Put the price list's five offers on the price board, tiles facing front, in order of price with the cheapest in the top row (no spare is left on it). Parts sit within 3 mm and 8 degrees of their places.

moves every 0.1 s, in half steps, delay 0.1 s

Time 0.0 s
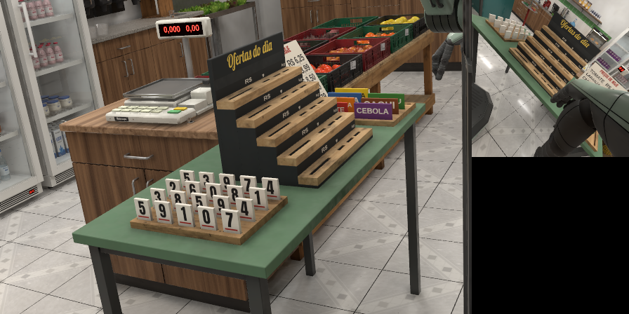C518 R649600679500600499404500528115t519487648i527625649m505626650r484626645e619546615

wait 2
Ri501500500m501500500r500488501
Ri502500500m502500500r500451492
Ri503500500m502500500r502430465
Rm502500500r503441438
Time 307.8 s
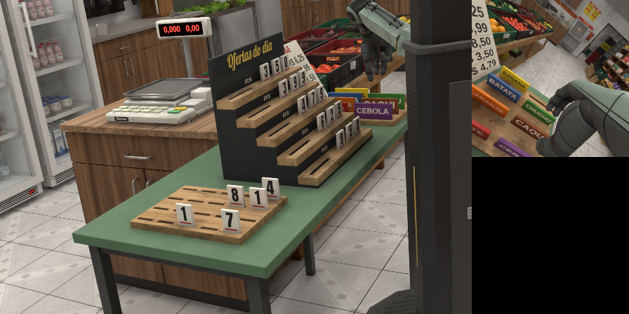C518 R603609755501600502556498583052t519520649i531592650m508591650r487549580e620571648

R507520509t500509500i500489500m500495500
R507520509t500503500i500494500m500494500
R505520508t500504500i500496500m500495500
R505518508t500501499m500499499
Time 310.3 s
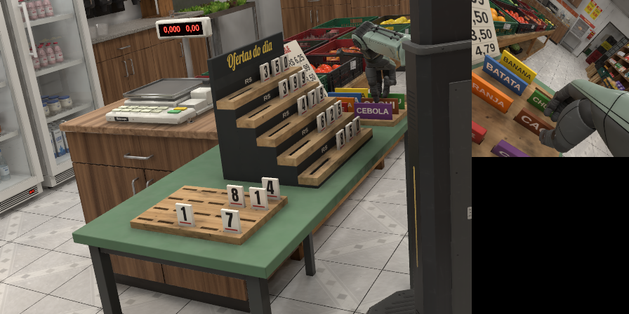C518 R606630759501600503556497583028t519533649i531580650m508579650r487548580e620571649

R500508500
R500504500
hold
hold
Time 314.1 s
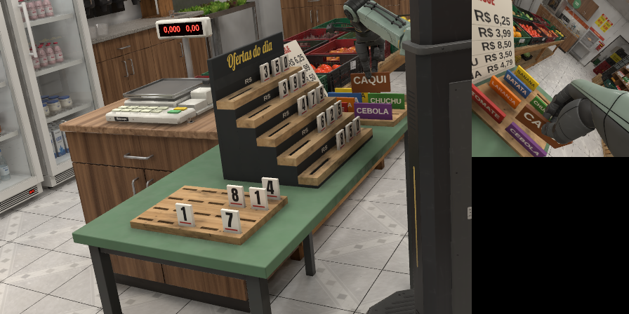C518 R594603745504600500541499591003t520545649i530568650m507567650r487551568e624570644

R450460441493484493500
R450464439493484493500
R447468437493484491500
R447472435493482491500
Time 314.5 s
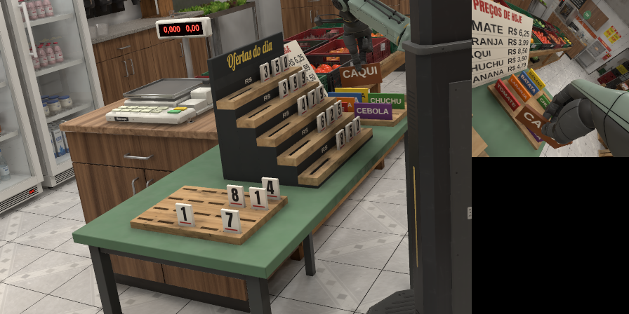C518 R583594731511599498530499595003t520545649i530568650m507567650r487552568e627570646

R445478433493478493500
R445484431493476495500
R445490431496474496500
R447492431496470500500t500516495m500490495
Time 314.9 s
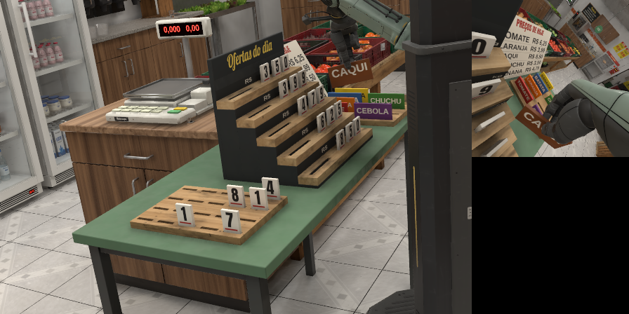C518 R572590717517598497513500599003t520545649i530568650m507567650r487552568e628570649

R453496430494468503500
R459500434494466505500
R465508433497466506500
R469512433497468506500
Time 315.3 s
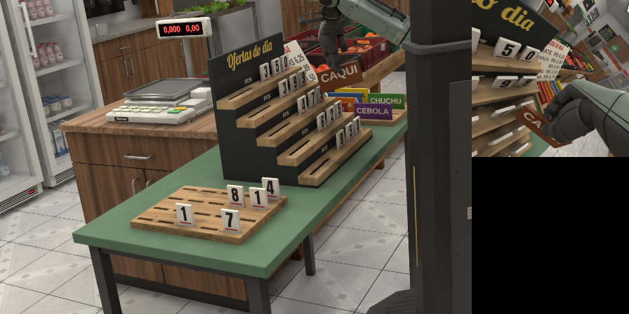C518 R562589702516599500489502599003t520545649i530568650m508566650r487552568e634570650

R471516431497468506500
R471516431497468508500
R473518428495466509500
R472520424495466509500
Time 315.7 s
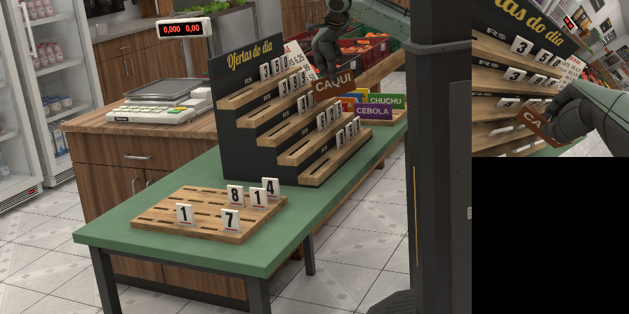C518 R555592687512599503465501594003t520545649i530568650m508566650r487552568e643568654

R472524420497468508500t499516494i500494498
R474528418497468508500
R474530420495468509500
R476534422495470507500
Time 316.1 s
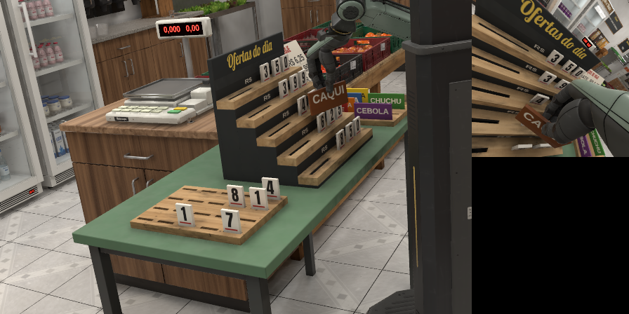C518 R549597670505600504443500582003t520545649i531568650m508566650r487552568e647567661

R476538424497472506500
R474544426497474506500
R477546432497476506500
R480546440497478506500
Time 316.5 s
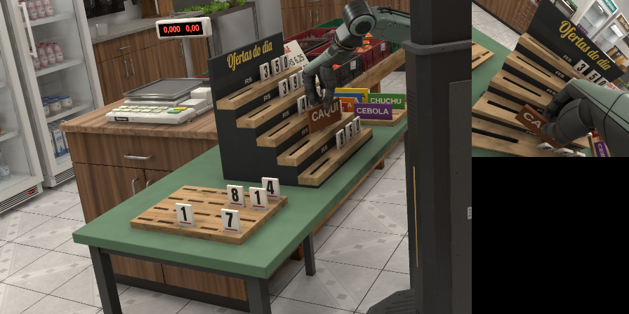C518 R544606653500600503428498569003t520545649i531567650m508566650r487552568e645566667

R481544450496482504500
R484544459496484504500
R489540471496488504500
R492536481498490502500
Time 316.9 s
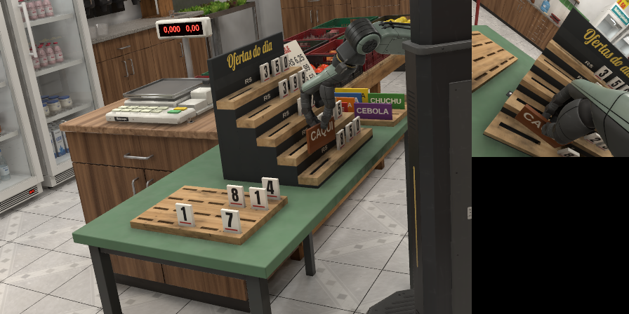C518 R540616643497600502419496559003t520545649i531567650m508566650r487552568e643567669

R495530488498492500500
R497524492498494500500
R498520496
R498516498500498502500
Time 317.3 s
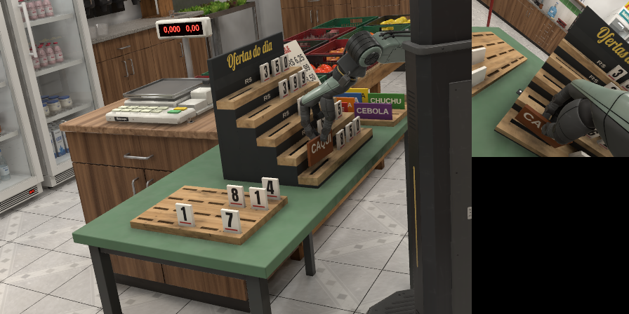C518 R539622641497600501416497555003t520545649i531567650m508566650r487552568e643567669

hold
Rt500516495m499489494
hold
hold
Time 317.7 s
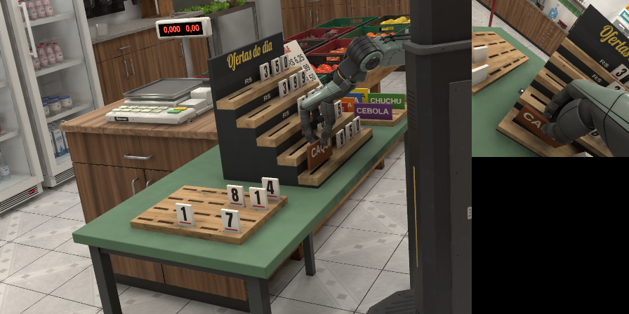C518 R539623641496600501416496554003t520545649i531567650m508566650r487552568e643567669

R500502500500498498500
R498502500500496498500
R496504502500494498500
R496506502500492498500
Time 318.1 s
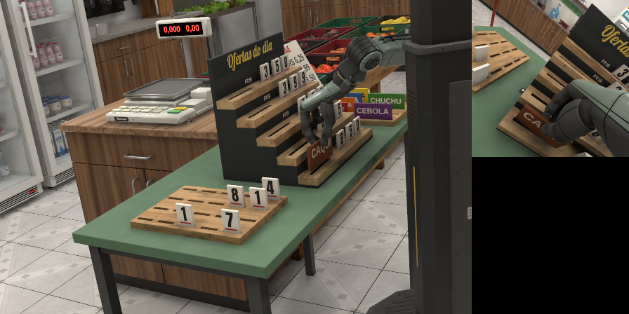C518 R538624641497600501415497552003t520545649i531567650m509566650r487552568e644567669

R496506502500492498500
R498504500500494500500
hold
hold
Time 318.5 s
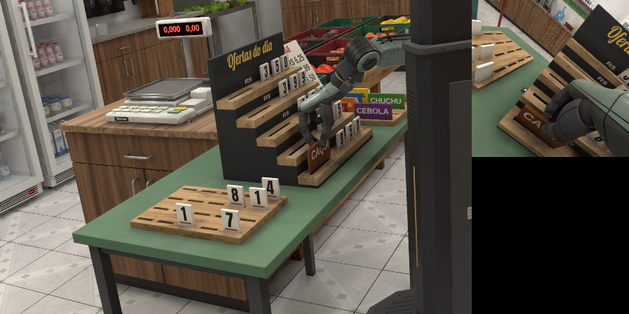C518 R538625641498600501412498548003t520545649i531567650m509566650r487552568e644567668

hold
R500500500498500498500
hold
R500500500496498500500
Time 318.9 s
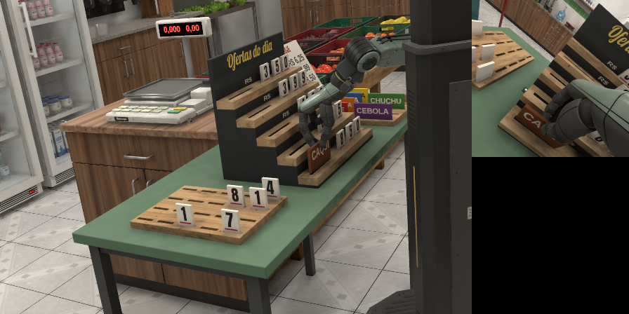C518 R538625641498600500412499548003t520545649i531567650m509566650r487552568e644567668

R500500500496498500500
hold
hold
hold
R500502502500500498500
